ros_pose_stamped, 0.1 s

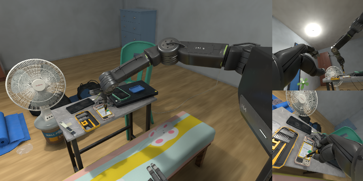R 672 -297 105, 1 -5 -100, 47 -88 5, 7, tips 13 29 104, 19 48 105, 6 49 105, -8 36 46, -19 35 42. L 399 83 110, 53 -82 -19, -42 -7 -90, 41, tips 12 -13 105, 20 -66 106, 5 -66 105, -8 -34 55, -18 -33 50. Camera 416 414 602, 11 -86 -50, -99 -12 0
right_pose: {position: {x: 0.6721, y: -0.2968, z: 0.1052}, orientation: {x: 0.970, y: 0.242, z: -0.001, w: 0.024}}
right_gripper: {position: 0.0065}
right_thumb: {thumb_x: 0.0130, thumb_y: 0.0294, thumb_z: 0.1041}
right_index: {index_x: 0.0193, index_y: 0.0481, index_z: 0.1048}
right_middle: {middle_x: 0.0056, middle_y: 0.0490, middle_z: 0.1047}
right_ring: {ring_x: -0.0081, ring_y: 0.0360, ring_z: 0.0464}
right_little: {little_x: -0.0185, little_y: 0.0348, little_z: 0.0423}
left_pose: {position: {x: 0.3986, y: 0.0827, z: 0.1096}, orientation: {x: -0.362, y: 0.680, z: -0.636, w: 0.055}}
left_gripper: {position: 0.0407}
left_thumb: {thumb_x: 0.0124, thumb_y: -0.0126, thumb_z: 0.1047}
left_index: {index_x: 0.0198, index_y: -0.0658, index_z: 0.1055}
left_middle: {middle_x: 0.0051, middle_y: -0.0662, middle_z: 0.1052}
left_ring: {ring_x: -0.0084, ring_y: -0.0339, ring_z: 0.0552}
left_little: {little_x: -0.0180, little_y: -0.0330, little_z: 0.0497}

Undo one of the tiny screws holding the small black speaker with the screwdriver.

right_pose: {position: {x: 0.6726, y: -0.2971, z: 0.1053}, orientation: {x: 0.970, y: 0.242, z: -0.001, w: 0.024}}
right_gripper: {position: 0.0000}
right_thumb: {thumb_x: 0.0144, thumb_y: 0.0421, thumb_z: 0.0999}
right_index: {index_x: 0.0178, index_y: 0.0408, index_z: 0.1019}
right_middle: {middle_x: 0.0049, middle_y: 0.0421, middle_z: 0.1015}
right_ring: {ring_x: -0.0082, ring_y: 0.0353, ring_z: 0.0471}
right_little: {little_x: -0.0183, little_y: 0.0348, little_z: 0.0422}
left_pose: {position: {x: 0.3988, y: 0.0827, z: 0.1095}, orientation: {x: -0.362, y: 0.680, z: -0.635, w: 0.055}}
left_thumb: {thumb_x: 0.0124, thumb_y: -0.0127, thumb_z: 0.1047}
left_ring: {ring_x: -0.0084, ring_y: -0.0337, ring_z: 0.0552}
left_little: {little_x: -0.0175, little_y: -0.0331, little_z: 0.0489}
